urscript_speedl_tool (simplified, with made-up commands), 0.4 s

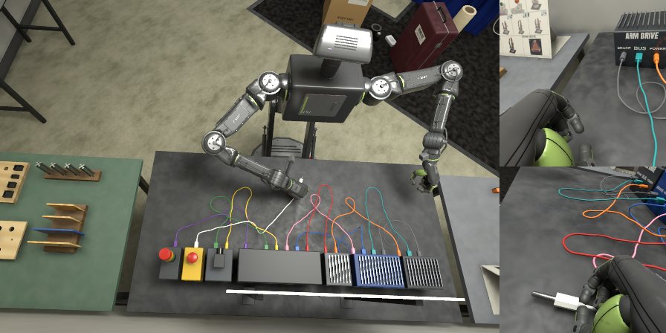R 305 1259 446, 19 92 33, 87 -1 -48, 0, tips 17 37 106, 20 52 107, 6 43 71, -10 41 62, -21 40 57. L 791 1142 413, -30 92 -24, -62 0 79, 5, tips 18 -32 107, 18 -61 108, 7 -44 74, -10 -40 66, -22 -39 60. Base. Camera 1258, 5 92 40, 100 -6 0

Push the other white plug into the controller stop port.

right: speedl(in_tool([0.028, -0.012, -0.110, -0.07, 0.00, 0.16]), a=5)
right: rq_move(255)
right: set_thumb([0.001, 0.006, -0.002])
right: set_index([0.000, 0.000, 0.000])
right: set_middle([0.000, 0.000, -0.009])
right: set_ring([0.000, 0.000, -0.006])
right: set_little([0.002, 0.003, -0.006])
left: speedl(in_tool([0.000, 0.000, 0.000, 0.00, 0.00, 0.00]), a=5)
left: rq_move(241)
left: set_thumb([0.000, 0.000, 0.000])
left: set_index([0.000, 0.000, 0.000])
left: set_middle([0.000, 0.000, 0.000])
left: set_ring([0.000, 0.000, 0.000])
left: set_little([0.000, 0.000, 0.000])
set_base([0.000, 0.000, 0.000])
